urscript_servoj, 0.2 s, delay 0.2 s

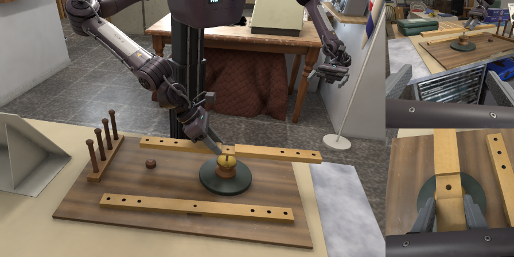R joints 28 72 -56 99 -33 4 -127, 502 -271 136, 43 50 -75, 76 -65 0, 40. L joints 20 74 -65 78 5 70 -135, 434 318 186, 30 -94 -12, -95 -30 -6, 110. Torso joints 808. Base. Camera 1026 -709 645, -70 46 -55, 54 84 2
servoj([0.4968, 1.2552, -0.9706, 1.7303, -0.5690, 0.0737, -2.2200]) # right
rq_move(163) # right
servoj([0.3530, 1.2998, -1.1367, 1.3660, 0.0792, 1.2231, -2.3556]) # left
rq_move(0) # left
set_torso([0.808])
set_base([0.000, 0.000, 0.0000])

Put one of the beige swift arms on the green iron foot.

servoj([0.4904, 1.2511, -0.9735, 1.7257, -0.5584, 0.0751, -2.2257]) # right
rq_move(186) # right
set_base([0.000, 0.000, 0.0002])
